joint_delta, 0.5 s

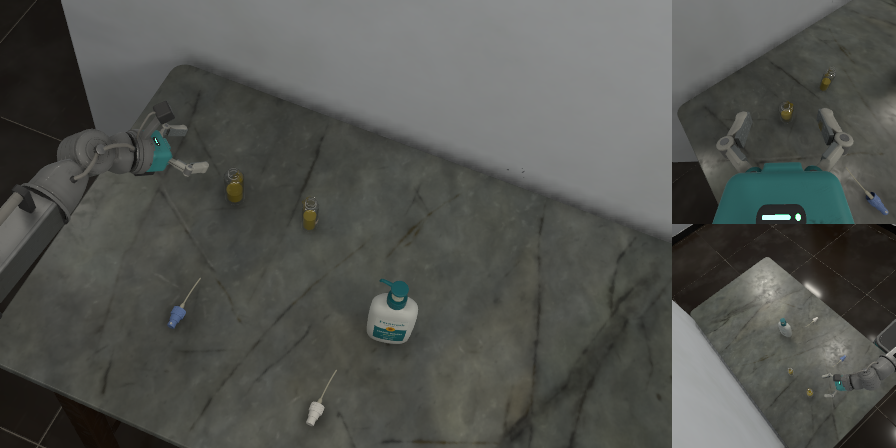R joints 4 144 141 -46 -43 -125, 949 -161 191, 70 -54 -47, -62 -79 0, 70. Torso joints 542. Camera 210 -633 1379, 50 15 -85, 38 -92 7

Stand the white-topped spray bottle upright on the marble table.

R500500500502499499500 T502
